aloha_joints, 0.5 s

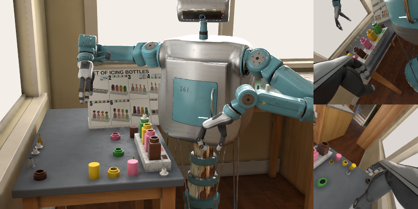R joints 61 83 -39 125 -91 69 -169, 420 -320 242, 0 0 -100, 87 50 0, 96, tips 15 -12 123, 21 106 124, 4 106 125. L joints 36 63 -41 139 74 -66 -9, 325 166 103, 0 0 -100, -34 94 0, 31, tips 15 -24 125, 21 -70 125, 4 -69 125. Torso joints 334. Base. Camera 1464 605 588, -83 -49 -26, -51 86 1
[0.621, 1.093, -0.711, 2.420, 1.287, -1.148, -0.150, 0.32, 0.015, -0.024, 0.125, 0.021, -0.070, 0.125, 0.004, -0.069, 0.125, 1.072, 1.446, -0.689, 2.176, -1.590, 1.210, -2.945, 1.00, 0.015, -0.012, 0.123, 0.021, 0.106, 0.124, 0.004, 0.106, 0.125, 0.334, 0.000, 0.000, 0.000]

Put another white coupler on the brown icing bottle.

[0.770, 0.632, -0.885, 2.175, 0.880, -1.327, 0.170, 0.32, 0.015, -0.023, 0.125, 0.021, -0.070, 0.125, 0.004, -0.070, 0.125, 1.071, 1.447, -0.689, 2.176, -1.589, 1.208, -2.945, 1.00, 0.015, -0.012, 0.123, 0.021, 0.106, 0.124, 0.004, 0.106, 0.125, 0.334, 0.000, 0.000, 0.000]
